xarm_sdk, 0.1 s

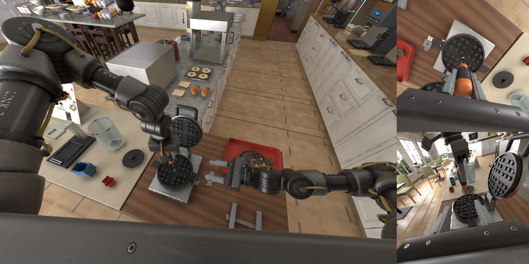R 343 -33 1098, 25 93 -28, 97 -25 0, 54. L 398 145 1095, 1 -1 -100, -4 100 -1, 29. Base. Camera 125 3 1611, 62 4 -78, 6 -100 0
right.set_servo_cartesian([343.1, -33.3, 1098.1, 179.4, -73.9, 75.9])
right.set_gripper_position(415)
left.set_servo_cartesian([398.2, 145.3, 1095.3, -179.2, 0.6, -177.8])
left.set_gripper_position(224)
base.move(0.0, 0.0, 0.0)

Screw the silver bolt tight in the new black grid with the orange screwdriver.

right.set_servo_cartesian([343.6, -32.8, 1098.0, 179.5, -73.8, 75.9])
left.set_servo_cartesian([398.3, 146.3, 1093.2, -179.1, 0.6, -177.8])
left.set_gripper_position(0)
